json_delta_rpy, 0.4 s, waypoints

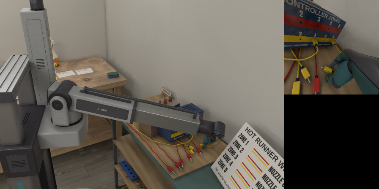R 783 -64 876, -20 10 -97, 44 90 0, 10, tips 15 27 122, 15 68 123, 6 36 86, -9 31 78, -18 32 70. Base. Camera 249 -1257 1884, 13 87 -48, 99 -14 1

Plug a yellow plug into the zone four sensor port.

{"arm": {"position": {"x": 0.0, "y": 0.0, "z": 0.2}, "grip": 0.00, "thumb": {"thumb_x": 0.1, "thumb_y": 7.4, "thumb_z": -0.4}, "index": {"index_x": 0.9, "index_y": -5.0, "index_z": -0.9}, "middle": {"middle_x": 0.0, "middle_y": -0.2, "middle_z": -0.9}, "ring": {"ring_x": -0.1, "ring_y": -0.1, "ring_z": -0.5}, "little": {"little_x": 0.3, "little_y": 0.1, "little_z": 0.4}}, "base": {"forward": 0.1, "left": -0.1, "turn_left": 0.0}}
